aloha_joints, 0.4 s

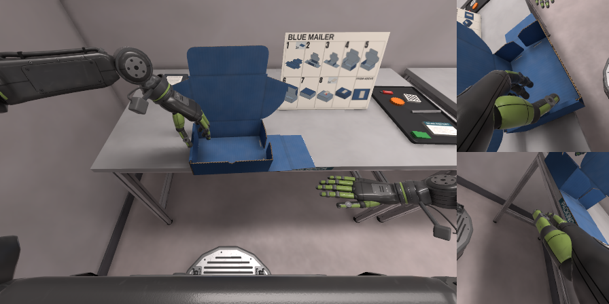R joints 32 95 -71 100 153 -48 -110, 300 -391 767, 7 20 -98, 31 93 21, 29, tips 55 104 74, 27 143 97, 4 154 102, -17 144 98, -40 123 85. L joints 110 44 -108 103 117 -57 -30, 448 118 947, -2 14 -99, -16 98 14, 35, tips 55 -49 116, 23 -105 123, 3 -93 130, -13 -82 124, -29 -74 109. Torso joints 354. Base. Head 0 52. Camera 96 -2 1316, 61 0 -79, 0 -100 0
[1.914, 0.771, -1.890, 1.797, 2.037, -0.992, -0.521, 0.36, 0.055, -0.049, 0.116, 0.023, -0.105, 0.123, 0.003, -0.093, 0.130, -0.013, -0.082, 0.124, -0.029, -0.074, 0.109, 0.551, 1.658, -1.235, 1.745, 2.675, -0.841, -1.926, 0.31, 0.055, 0.104, 0.074, 0.027, 0.143, 0.097, 0.004, 0.154, 0.102, -0.017, 0.144, 0.098, -0.040, 0.123, 0.085, 0.354, 0.000, 0.000, 0.000, -0.001, 0.908]

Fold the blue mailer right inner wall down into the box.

[1.914, 0.772, -1.890, 1.797, 2.037, -0.992, -0.522, 0.30, 0.057, -0.104, 0.073, 0.026, -0.143, 0.097, 0.004, -0.152, 0.103, -0.017, -0.143, 0.099, -0.040, -0.122, 0.086, 0.551, 1.658, -1.235, 1.746, 2.675, -0.840, -1.925, 0.31, 0.055, 0.104, 0.075, 0.027, 0.143, 0.098, 0.004, 0.153, 0.102, -0.017, 0.144, 0.098, -0.040, 0.123, 0.086, 0.354, 0.000, 0.000, 0.000, -0.001, 0.908]
